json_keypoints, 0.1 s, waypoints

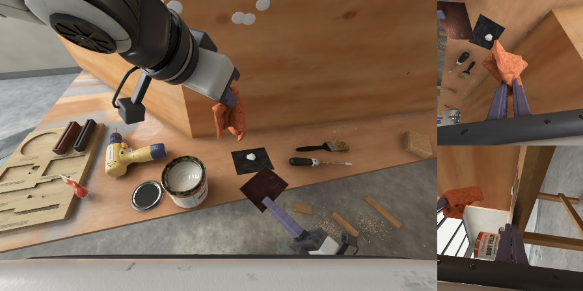R 286 -147 911, 77 64 0, 0 0 -100, 0. L 438 -21 1168, 55 -44 -71, 62 78 0, 11. Base. Head 0 51. Camera 146 0 1365, 62 0 -78, 0 -100 0
{"right": {"points": [193.4, -223.5, 910.8, 285.5, -146.6, 921.3, 285.6, -146.6, 901.1]}, "left": {"points": [372.0, 31.0, 1253.8, 447.1, -9.5, 1167.9, 428.0, -33.4, 1168.0]}, "base": [0.0, 0.0, 0.000], "head": [0.000, 0.898]}

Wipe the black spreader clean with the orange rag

{"right": {"points": [193.3, -223.6, 911.7, 285.4, -146.7, 922.1, 285.5, -146.7, 902.1]}, "left": {"points": [394.2, -30.5, 1203.6, 473.7, -60.3, 1117.9, 461.4, -82.7, 1118.1]}, "base": [-0.1, 0.0, 0.000], "head": [0.000, 0.887]}
